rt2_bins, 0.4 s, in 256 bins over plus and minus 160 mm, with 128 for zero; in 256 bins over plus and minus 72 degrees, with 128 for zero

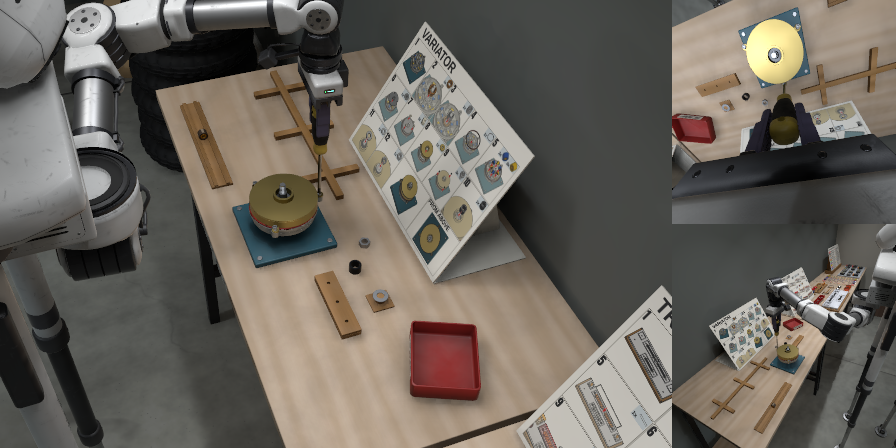R 639 214 1081, -1 0 -100, 7 100 0, 31. Base. Camera 248 -831 1982, 26 64 -72, 93 -36 3

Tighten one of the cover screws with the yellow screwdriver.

0 129 129 128 128 128 46 255 128 128 128
